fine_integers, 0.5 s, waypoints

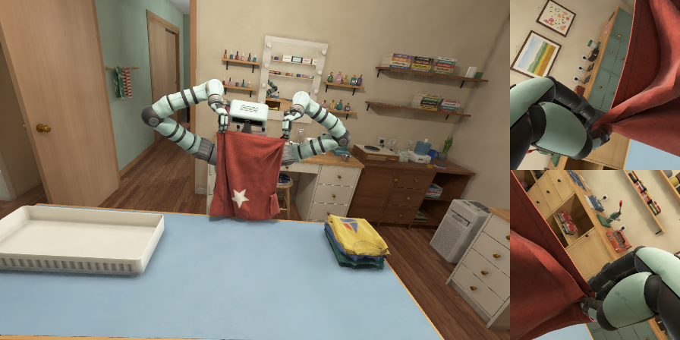R 329 -126 1256, 24 0 -97, 90 38 23, 0, tips 14 39 101, 18 49 104, 3 46 103. L 324 161 1256, 37 0 -93, -71 64 -29, 0, tips 12 -39 102, 17 -47 105, 4 -45 103. Base. Camera 1281 -91 1514, -91 12 -41, 8 99 11
32870,-12577,125638,16271,24379,2072,0,1387,3887,10134,1831,4904,10437,308,4559,10333,32423,16062,125602,-11828,25210,-2249,0,1246,-3877,10210,1677,-4719,10471,361,-4492,10350,0,0,0

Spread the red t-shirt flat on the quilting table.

38691,-12486,122114,16412,24602,1809,0,1523,5096,9552,1681,3811,10019,337,4275,10185,38124,16098,121997,-11940,25493,-2060,0,1525,-5274,9517,1654,-3428,9913,408,-4179,10157,-8,2,2
